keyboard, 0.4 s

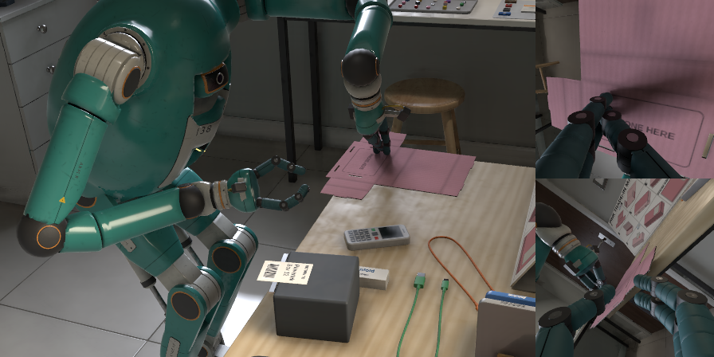R 12 709 1315, 99 -13 0, 10 79 -61, 21, tips 0 -20 145, 12 18 146, -12 18 146. L 182 707 1413, 18 94 30, -38 35 -86, 0, tips 0 -22 143, 12 -23 157, -12 -24 157. Base. Camera 725, -4 47 88, 100 8 0

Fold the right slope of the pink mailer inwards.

R> d2 f5 w1 i12 e7 l1
